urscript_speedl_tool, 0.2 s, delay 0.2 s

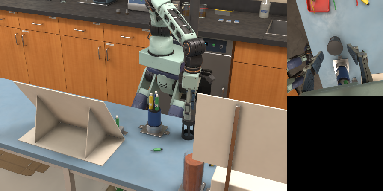R 188 756 1270, 0 100 1, -29 0 -96, 79. Camera 1691, 0 48 88, 100 1 0

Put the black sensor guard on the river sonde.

speedl(in_tool([-0.001, 0.002, 0.005, 0.00, 0.00, -0.02]), a=5)
rq_move(109)
